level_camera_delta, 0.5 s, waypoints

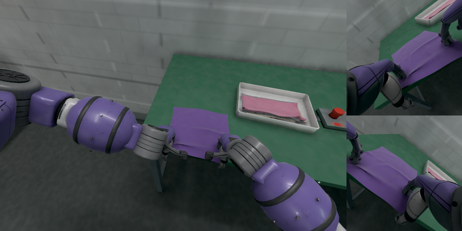R 172 524 250, -2 100 -6, 21 6 98, 60, tips 15 9 125, 24 84 125, 7 85 125, -10 40 66. L -19 523 280, -1 100 -5, -21 -5 -98, 64, tips 15 -9 125, 24 -85 126, 6 -91 126, -10 -40 66. Base. Head 12 50. Camera 541, 0 77 64, 100 0 0

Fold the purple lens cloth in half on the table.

R499503497499500500499t500500500i500500500m501498500r500500499 L497505486498500501483t500500500i500501500m500513499r500500499 B500500500
